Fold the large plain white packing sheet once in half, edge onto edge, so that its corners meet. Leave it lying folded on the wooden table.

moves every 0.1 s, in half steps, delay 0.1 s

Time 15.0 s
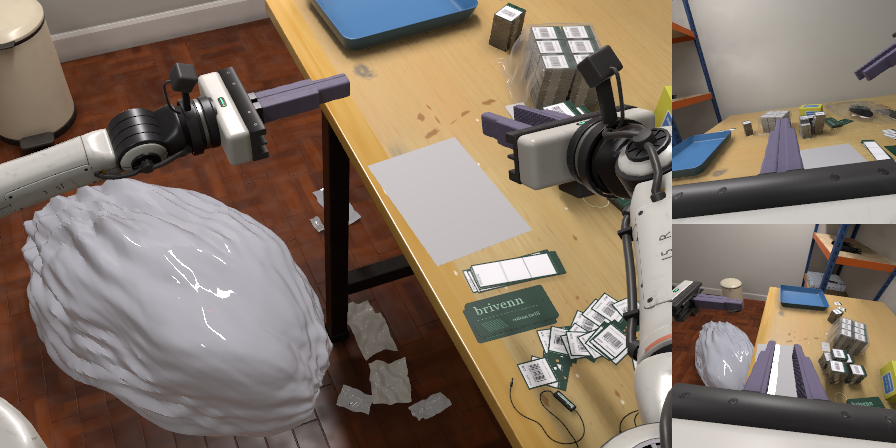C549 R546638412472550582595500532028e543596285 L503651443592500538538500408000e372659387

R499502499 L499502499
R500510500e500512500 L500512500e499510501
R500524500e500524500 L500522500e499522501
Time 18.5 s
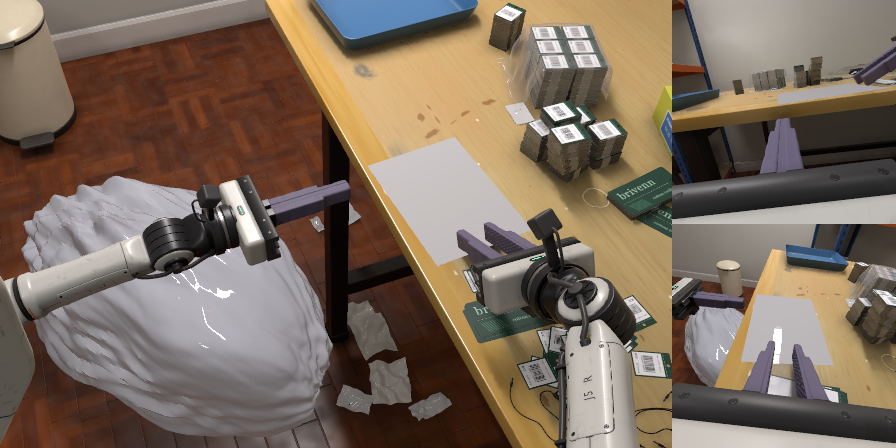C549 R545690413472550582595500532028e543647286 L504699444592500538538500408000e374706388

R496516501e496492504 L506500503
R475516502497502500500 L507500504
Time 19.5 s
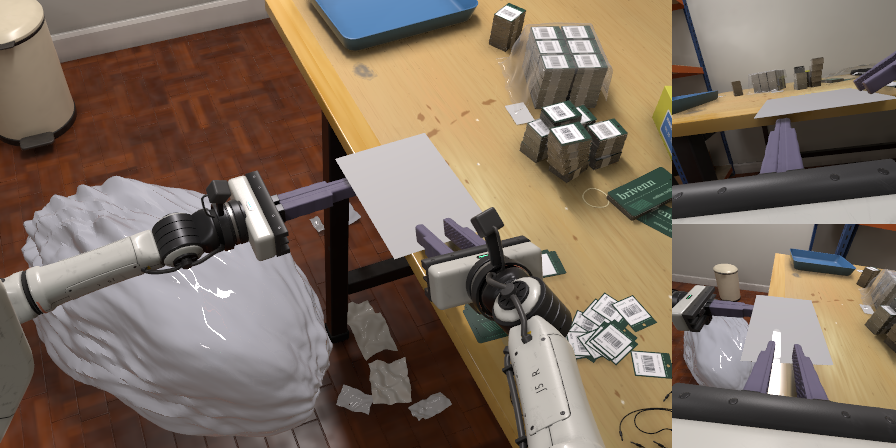C549 R532690415475549584596500528028e540640286 L507699445592500538538500408000e376704388

hold
L501498501
R494514497 L500476500
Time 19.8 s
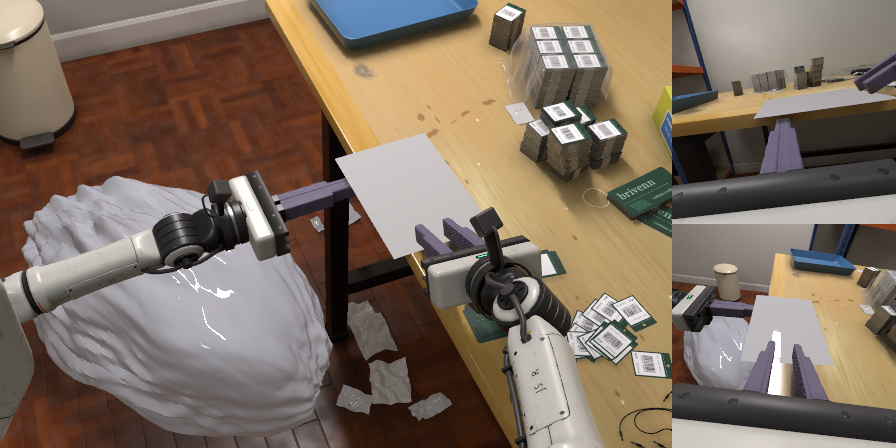C549 R532690415475549584596500528028e540640286 L507698445592500538538500408000e377703388

R496512499 L500452500501502501500
R496510499 L501446501
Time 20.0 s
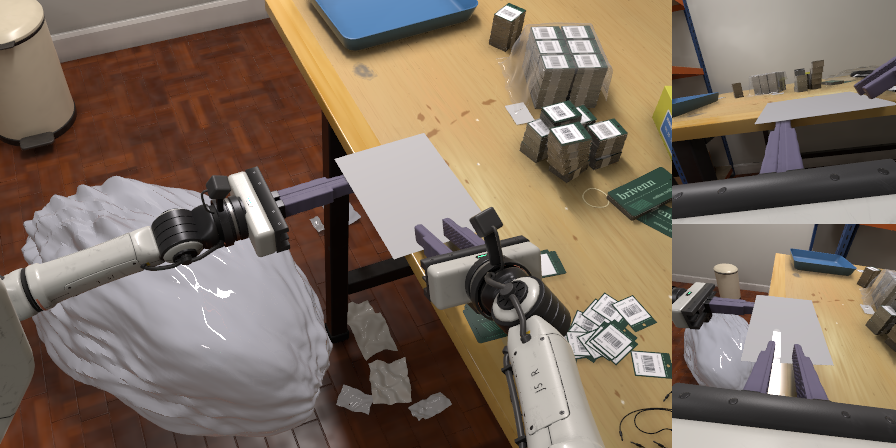C549 R531690415475549584596500528028e540639286 L507693445593500538538500407000e376701390

L504454501
L514472506
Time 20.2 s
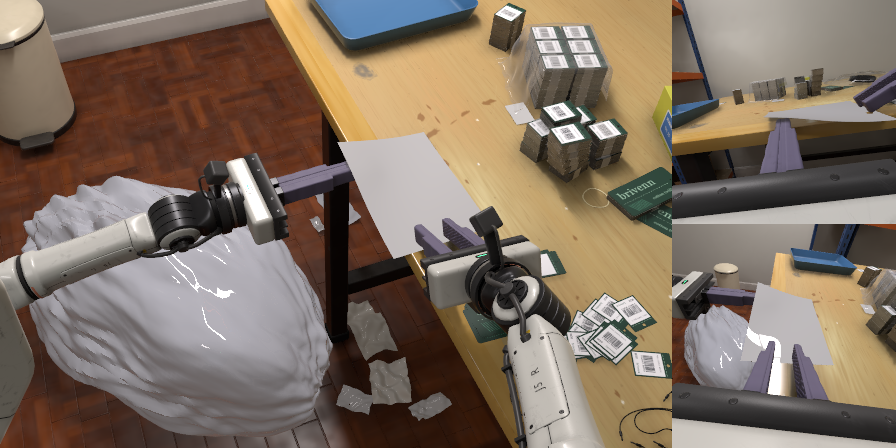C549 R531690415475549584596500529028e540639286 L508688445593500538538501407000e376698391

L527484510
R500510500 L544498516
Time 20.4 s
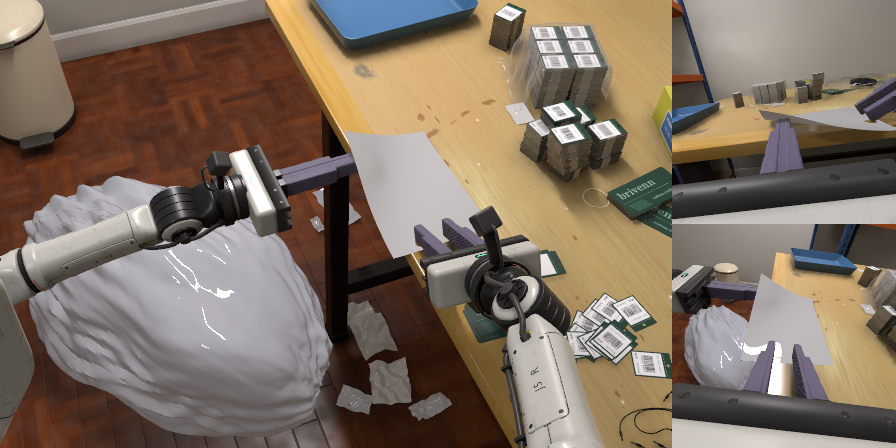C549 R531690415475549584596500529028e540639286 L510686446593500538538501407000e379695391

R504510501 L556504521499500501500
R508510503 L559506523
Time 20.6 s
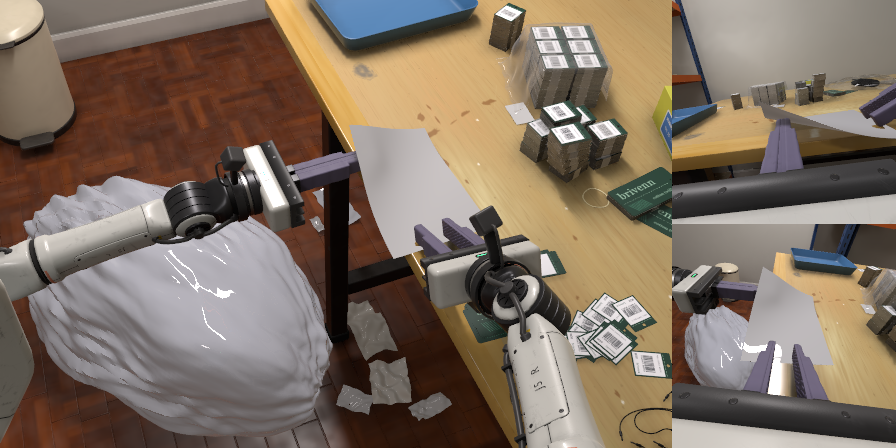C549 R532690416475549583596500529028e540640287 L516687448593500537537500407000e386688392

R513510504 L553504523
R515510504499502499500 L545498520
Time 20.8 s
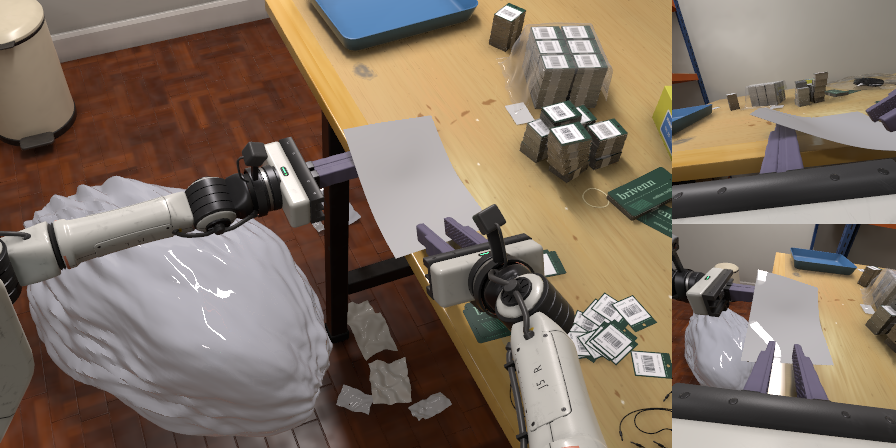C549 R533690416475549583596500529028e540640287 L522687451593500537537500407000e394678390

R515510504 L538490513
R510510502 L533478502500500500500
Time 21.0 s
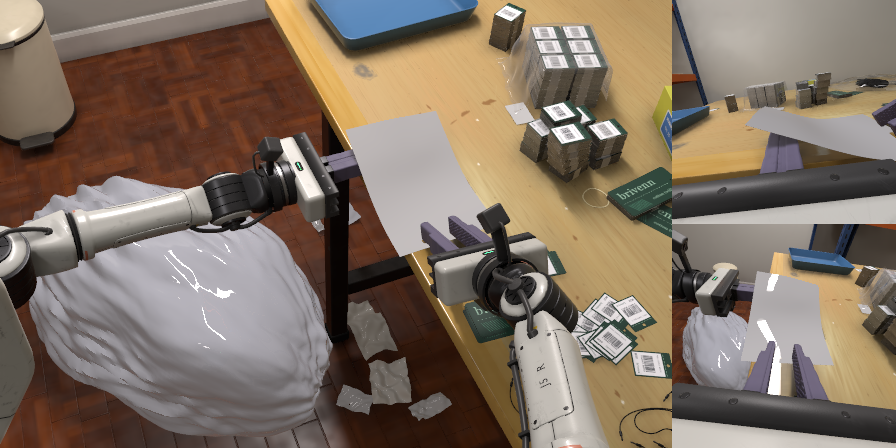C549 R534690417476549584596500528028e540640288 L526685452593500537537500407000e402673386

R506510500497500500500 L530470490
L529468481
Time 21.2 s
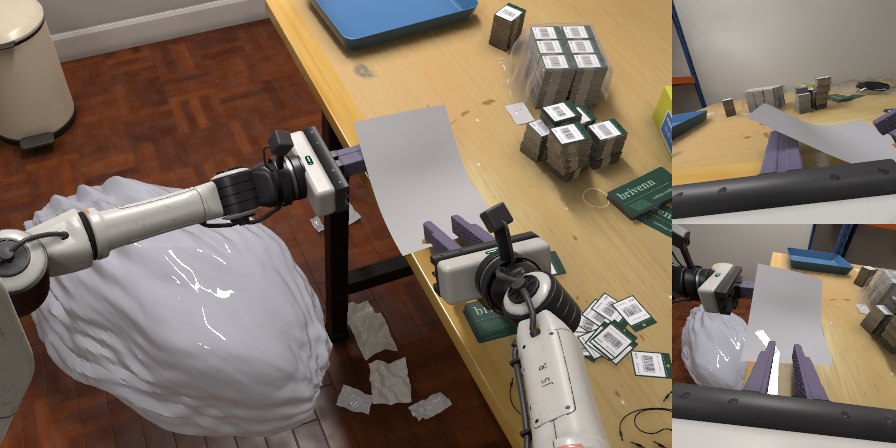C549 R535690417475549584596500528028e540641288 L530682451593500537537500407000e406671383

L530472474
L533480465
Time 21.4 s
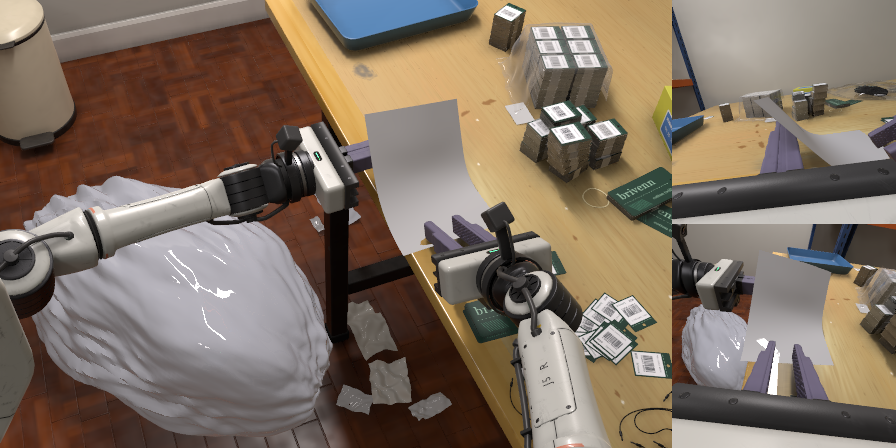C549 R535690417475549584596500528028e540641288 L533678448593500537537500407000e408669382

L533490459
L530500457
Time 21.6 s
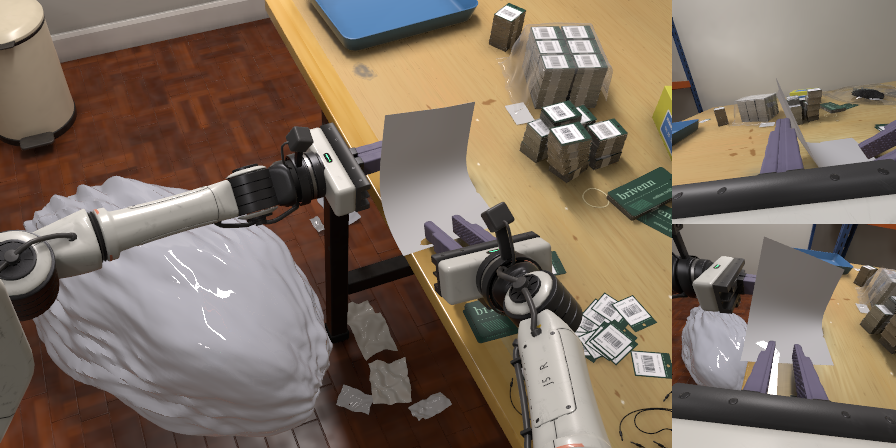C549 R535690417475549584596500528028e540641288 L536677444593500537537500407000e409670381

L527508459
L520514463
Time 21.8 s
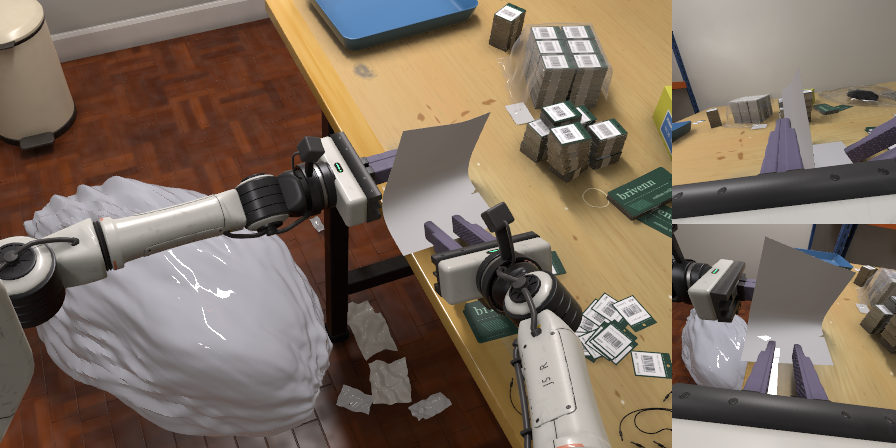C549 R535690417475549584596500528028e540641288 L539677439593500537537500407000e410674380

L515520469
L509520477
